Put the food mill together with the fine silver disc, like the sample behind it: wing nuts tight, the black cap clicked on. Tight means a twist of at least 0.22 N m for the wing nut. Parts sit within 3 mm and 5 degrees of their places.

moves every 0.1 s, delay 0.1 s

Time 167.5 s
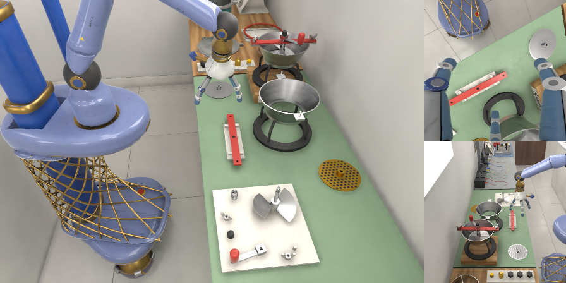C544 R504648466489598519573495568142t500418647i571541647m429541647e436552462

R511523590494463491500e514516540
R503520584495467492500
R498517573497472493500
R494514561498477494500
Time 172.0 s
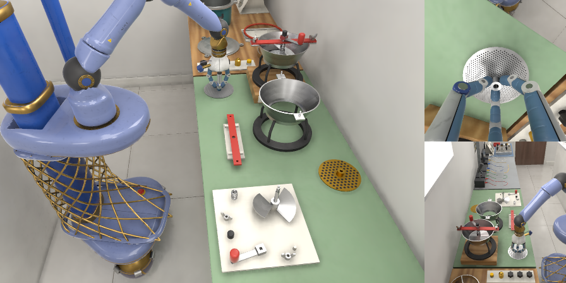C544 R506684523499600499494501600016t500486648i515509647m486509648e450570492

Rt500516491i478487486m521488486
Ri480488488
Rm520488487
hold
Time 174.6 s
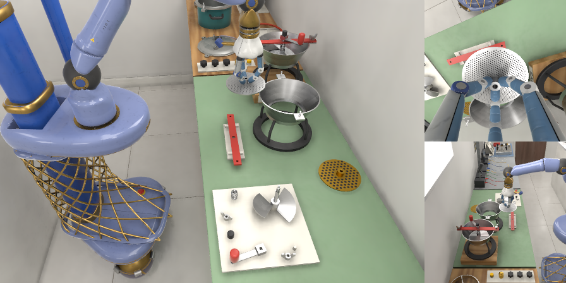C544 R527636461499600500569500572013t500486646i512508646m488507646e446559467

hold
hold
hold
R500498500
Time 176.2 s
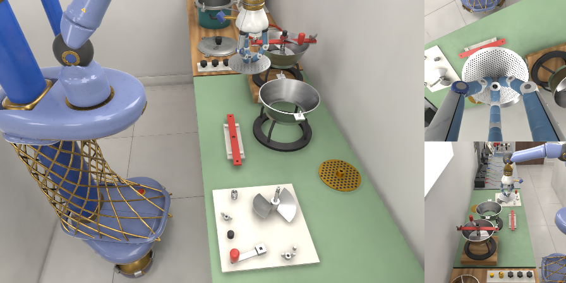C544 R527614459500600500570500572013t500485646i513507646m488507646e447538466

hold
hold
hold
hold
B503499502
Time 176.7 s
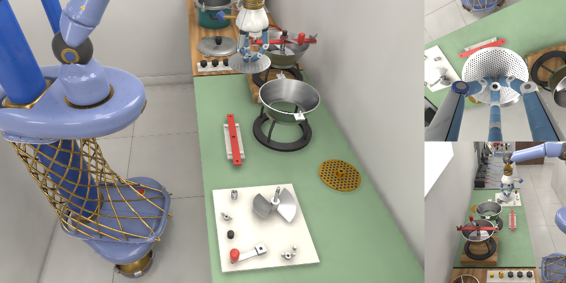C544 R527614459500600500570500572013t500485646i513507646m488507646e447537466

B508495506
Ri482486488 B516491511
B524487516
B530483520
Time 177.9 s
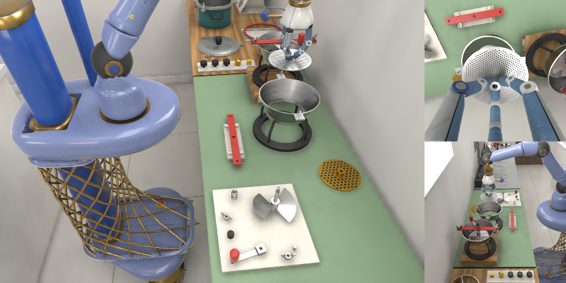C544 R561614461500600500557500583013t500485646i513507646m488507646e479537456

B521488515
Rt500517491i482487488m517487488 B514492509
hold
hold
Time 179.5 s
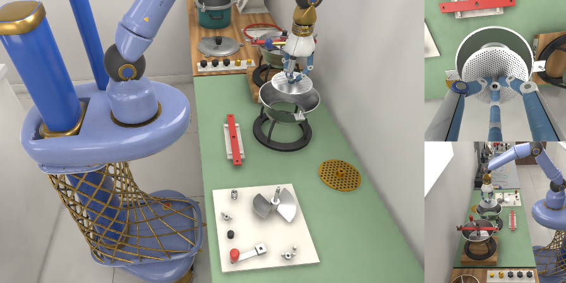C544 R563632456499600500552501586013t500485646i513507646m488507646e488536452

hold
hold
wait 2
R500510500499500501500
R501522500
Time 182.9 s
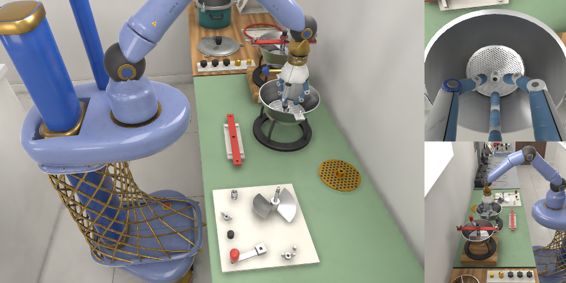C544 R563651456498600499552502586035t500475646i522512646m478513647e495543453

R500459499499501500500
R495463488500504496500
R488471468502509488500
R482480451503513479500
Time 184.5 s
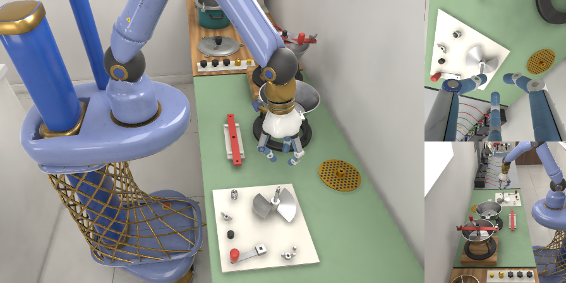C544 R544646378507600496600493504035t500475646i522512646m478513647e489536426

R507526482504506508500
R504517494501503502500
R502508499
hold
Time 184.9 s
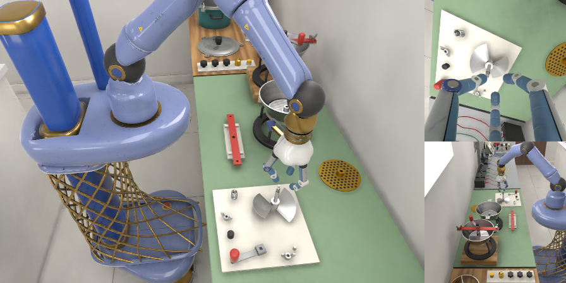C544 R545654373499600500600501498035t500475646i522512646m478513647e497544421

hold
R500499501
hold
hold
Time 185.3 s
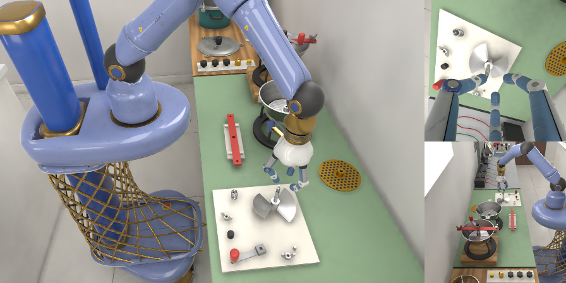C544 R545654373500600500600500498035t500475646i522512646m478513647e497545421

hold
R493503498t500501500i498500500m502499500
R487509497500500501500t500505498i493497497m507496497
R488518497t500501499i498499499m502499499
R494526498t500505498i493496497m507496497e509511497
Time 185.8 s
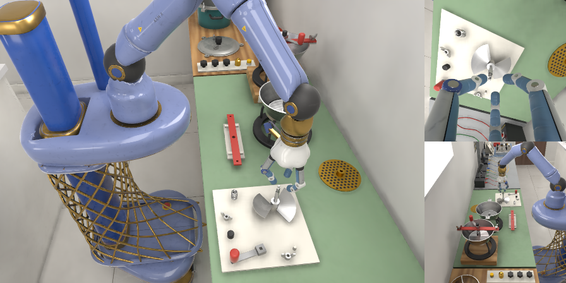C544 R543656373499600500600501498031t500476646i520512646m480512646e497544420

R498530499t500499501i501500501m500500501
R500529500t500503500i496498499m504497499
R500524500t500497502i505503502m496502502
R500517500
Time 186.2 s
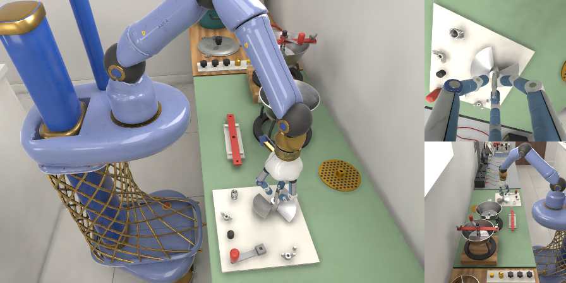C544 R541668372499600500600501498024t500478645i517510645m483510645e501550418

R500508500
Ri502501501
hold
hold
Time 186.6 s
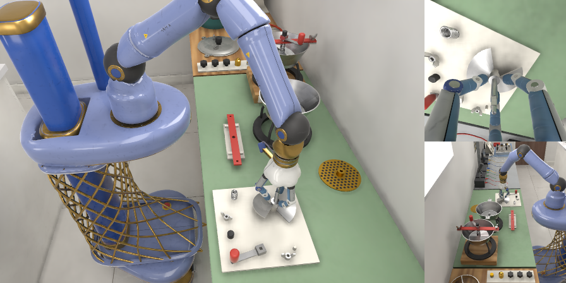C544 R541672372499600500600501498031t500476647i521512646m480511646e503552417

Rm499501500
Rt500503500i498499500m502499500
Rt500505500i496498500m504498500
Rt500505500
Rt500505500i496498500m504498500
Rt500505500i496498500m504498500
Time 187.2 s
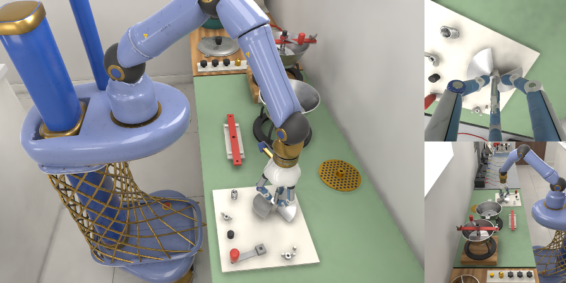C544 R541672372499600500600501498023t500481647i518510646m483510646e503552417

Rt500505500i496497500m504498500
Rt500505500i496497500m504498500
Rt500505500i496497500m504498500
Rt500505500i496498500m504498500
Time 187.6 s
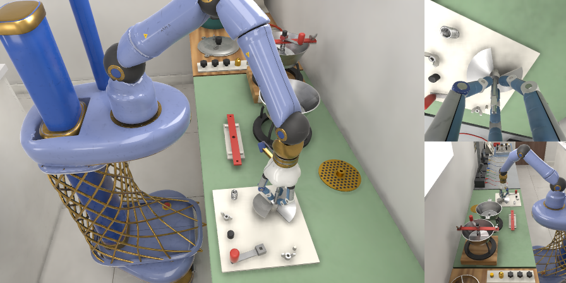C544 R541672372499600500600501498013t500486647i513508647m487508647e503552417

Rt500500499i496498500m504497500
Ri495498500m500499500
Ri495497500
Rt500502499i499499499m503499498
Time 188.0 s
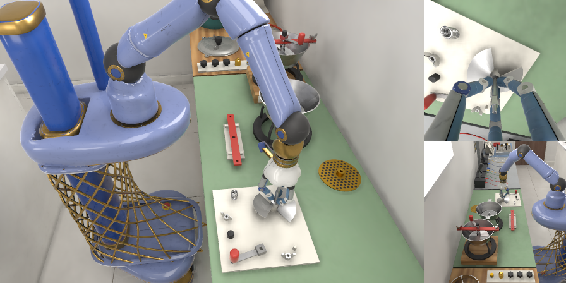C544 R541672372499600500600501498008t500487646i509505648m488506647e503552417

Rt500508497i493496495m511494495
Rt500512495i488493491m516491491
Ri486492491m516491491
Rt500511495
R500497500t500511494i486492491m515490490
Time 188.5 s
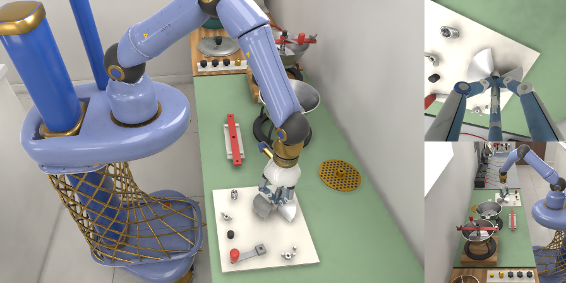C544 R541672372499600500600501498005t500489646i509505646m490506647e503552417

R500490500i485492491m516490490
R500482500i485492490
R500473502500498500500t500512494
R500465504500496500500t500513493i483491489m518489488
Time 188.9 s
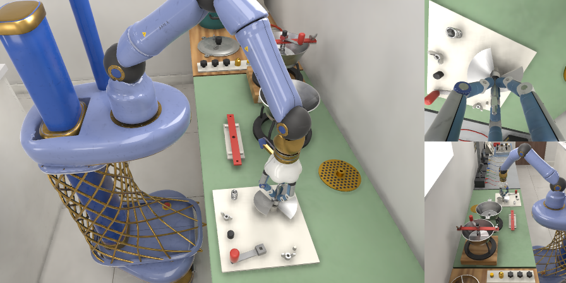C544 R541667372499600500600501498005t500489646i508505646m490506647e501550418

R502454510500493500500t500514492i482490487m519488486
R503446517500490500500t500515492i481490487m520487486
R505444527500486501500
R508446536500484501500
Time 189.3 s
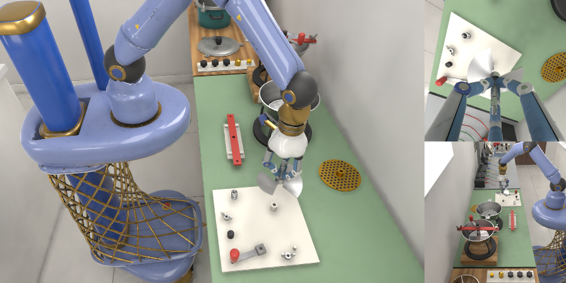C544 R542647377500600500599500510005t500489646i508504646m490506646e493540423

R511452544500483501500
R512458550500482501500
R513465554500481501500
R514470557501480501500
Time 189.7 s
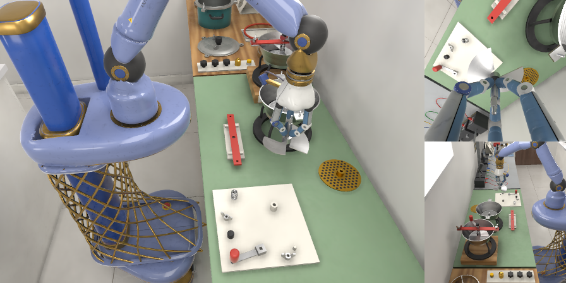C544 R547628396499600499594501535005t500489646i508504646m490506646e483532431

R514476560501480501500e493495519
R515480561501480500500
R515486564501480500500
R515492563500482500500
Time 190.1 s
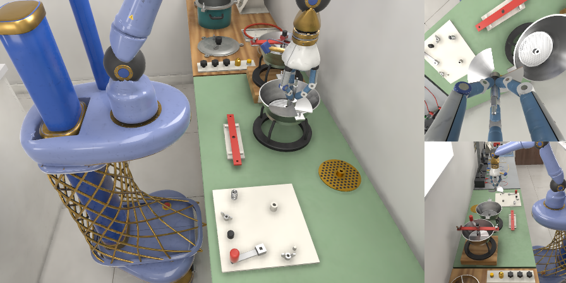C544 R554618421499600499579501561005t500489646i508504646m490506646e479529439

R516500563500483500500
R515508562501484501500
R513520555501486501500
R511529544501489500500
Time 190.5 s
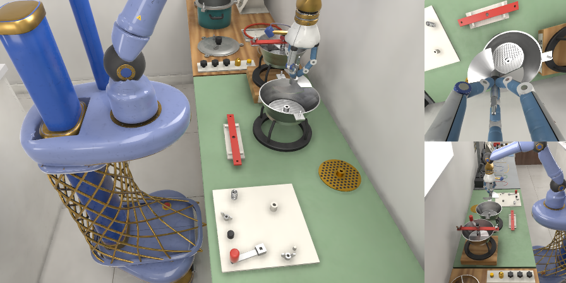C544 R561620447498600499562502578005t500489646i508504646m490506646e482532446

R507530527501493499500
R503525511
R500514502500499499500
hold
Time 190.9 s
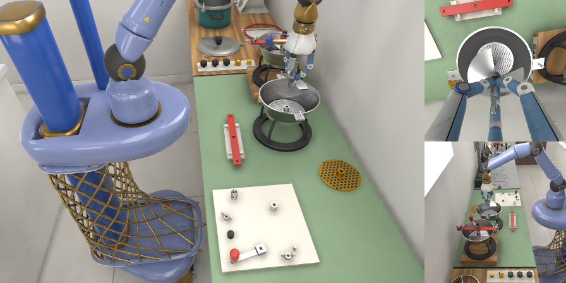C544 R563631457498600499555502583005t500489646i508504646m490506646e488536451

R500500500
hold
hold
hold
hold
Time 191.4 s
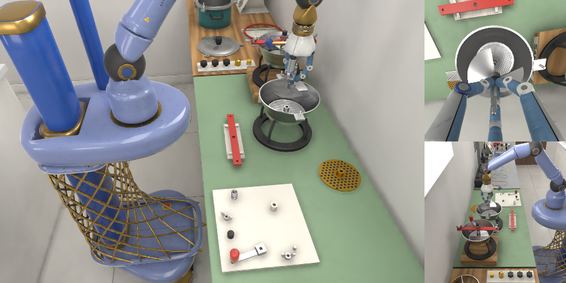C544 R563632457499600499555502584005t500489646i508504646m490506646e489537451

R499508499i481491487
R499517498499501500500
R499523498499501499500
R499524499499501499500
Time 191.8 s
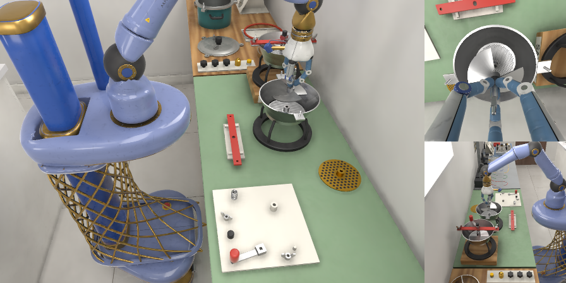C544 R563638456499600498555502583005t500489646i508504646m490506646e490538452

R499521500
R499517500
R500509500
hold
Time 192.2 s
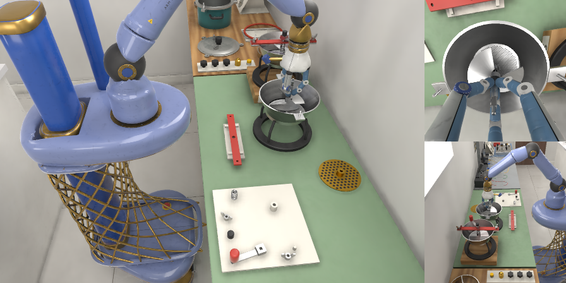C544 R563645456499600497556502583005t500489646i508504646m490506646e492540453

hold
hold
R500501499
R500503499
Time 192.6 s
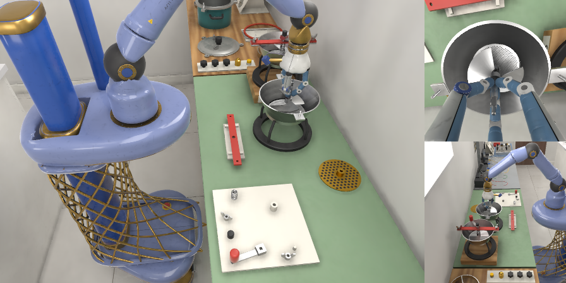C544 R563646456500600498556502583005t500489646i508504646m490506646e493540453

R500505500
R499505500i480492487
R499505500
R500505500
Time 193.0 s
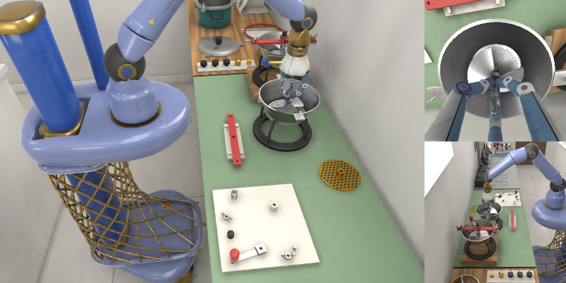C544 R562648456499600498556502583005t500489646i508505646m490506646e493541453

R501505500
R501504500
R500504500
R500504500
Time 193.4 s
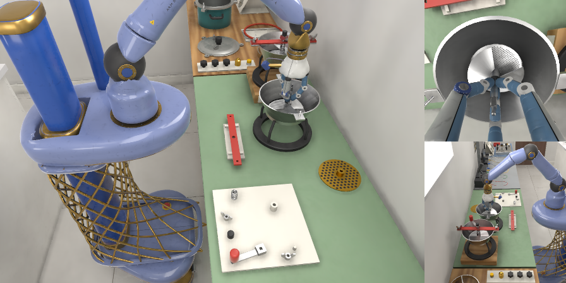C544 R563650456500600498556502583005t500490646i508505646m490506647e494542453

R500504500
R500499500
hold
hold
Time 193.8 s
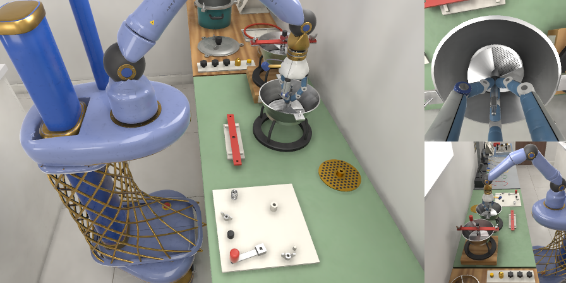C544 R563651456500600498556502583005t500490646i508505646m490506647e495542453

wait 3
Rt499513493i483492489m518488488
Rt500506497i492496496m509494495
Rt500499500i500501500m500501500
Ri501501500m499501500
Rt500499500i501501500m499501500
Rt500498499i501501499m499501499
Rt500496499i503502499m497501499
Rt500490500i510506500m492504500
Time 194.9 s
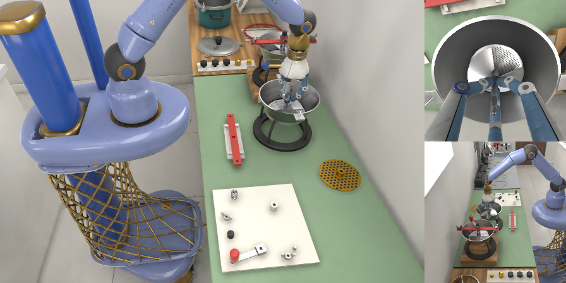C544 R563651456500600498556502583010t500487646i510506646m488507647e495542453

Rt500490501i510506501m492505500
Rt500493501
Rm497502500
hold
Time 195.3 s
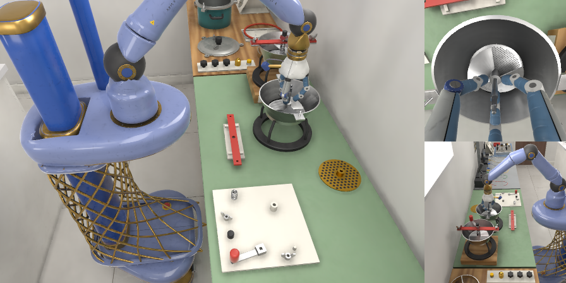C544 R563651456500600498556502583030t500477646i520512647m480512646e495542453

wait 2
R500499499
R500492500
R500481500
R500470501
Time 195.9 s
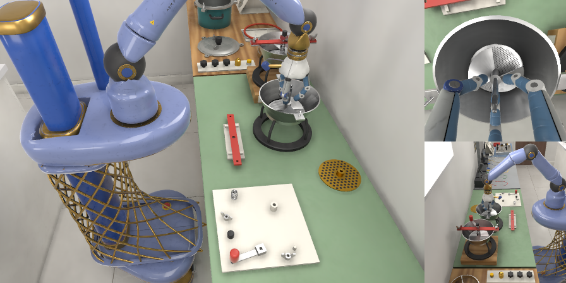C544 R563650456500600498556502583031t500476647i521512647m480512646e494542453

R499463500
R494464492500501498500
R486469480501503494500
R477481466502507485500
